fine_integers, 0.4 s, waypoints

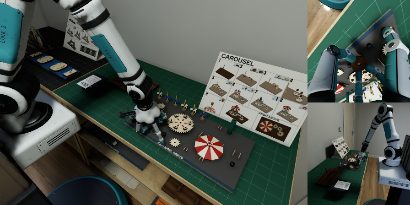R 393 -241 61, 26 3 -97, 96 -12 25, 32, tips 0 -24 132, 89 -29 145, 14 19 132, -14 19 132, -92 -30 144. Base. Camera -31 -570 644, 61 45 -65, 60 -80 1
39343,-24076,6118,22153,19800,3213,3237,0,-2441,13227,8935,-2887,14471,1444,1943,13237,-1407,1935,13180,-9206,-2964,14377,0,0,0

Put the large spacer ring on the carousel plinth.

39802,-23220,16110,22689,20175,2922,1750,0,-2144,13038,9351,-3012,14250,1243,1744,13037,-1293,1829,13176,-9235,-3042,14298,0,-4,1
